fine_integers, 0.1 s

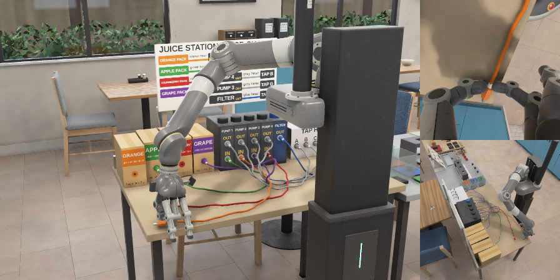R 171 513 810, -7 11 -99, -96 -26 4, 7, tips 0 -18 156, 30 102 173, 0 13 159, -30 102 173. Base. Camera -1181 764 1508, 92 -28 -29, -30 -96 -2
17124,51265,81043,-24542,18848,1947,722,0,-1755,15603,3035,10173,17314,0,1297,15913,-3034,10179,17303,0,0,0

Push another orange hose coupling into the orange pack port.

17453,51321,83828,-24355,19072,1934,0,0,-701,15204,3034,9368,17710,0,-448,14961,-3034,9274,17699,-6,0,4
